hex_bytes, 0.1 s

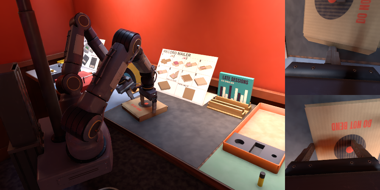R -4 582 1046, -3 100 6, -56 -7 83, 104. L -102 594 1195, 43 90 -2, -73 33 -59, 0. Base. Camera 623, -3 43 90, 100 6 0

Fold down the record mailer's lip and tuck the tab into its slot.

7FF8007FA8008008000E080980A81A800800800FFF800800800
